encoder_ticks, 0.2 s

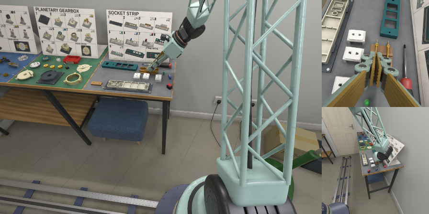R joints 16 38 112 -114 -45 -135, 804 -1 41, 28 59 -76, 90 -44 0, 1. Torso joints 18. Base. Camera 53 186 591, 61 -20 -77, -32 -95 0
2234,2476,3325,750,1537,508,1,18,0,0,2048

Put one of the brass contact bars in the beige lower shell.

2234,2475,3326,750,1537,508,0,18,0,0,2048
